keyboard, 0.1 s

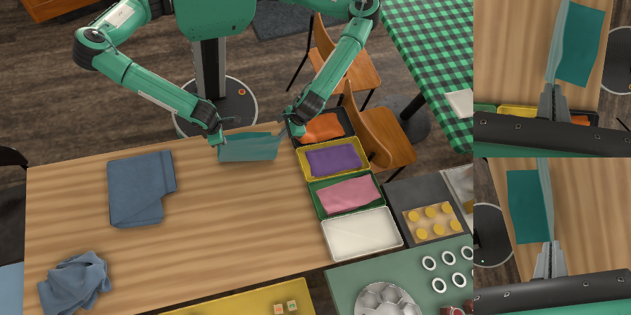R -15 1062 544, 30 95 5, 17 0 -99, 2. L 210 1082 581, -30 95 -5, -16 0 99, 2. Base. Camera 1293, 3 91 41, 100 -3 0

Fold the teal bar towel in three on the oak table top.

-
